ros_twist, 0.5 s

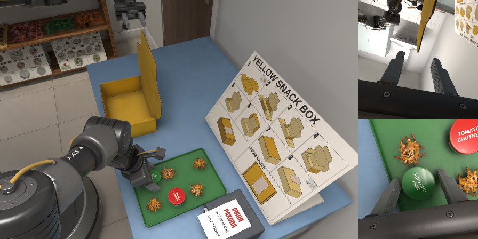R 573 -302 823, 36 0 -93, 0 -100 0, 65. L 651 175 1062, 1 -100 0, 100 1 -9, 45. Base. Camera 543 -664 1528, 20 61 -77, 95 -31 0

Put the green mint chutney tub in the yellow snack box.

right_twist: {linear: {x: 0.000, y: 0.000, z: -0.001}, angular: {x: 0.00, y: 0.00, z: 0.00}}
right_gripper: {position: 0.056}
left_twist: {linear: {x: 0.000, y: 0.000, z: 0.000}, angular: {x: 0.00, y: 0.00, z: 0.00}}
left_gripper: {position: 0.045}
cmd_vel: {linear: {x: 0.000, y: 0.000}, angular: {z: 0.000}}
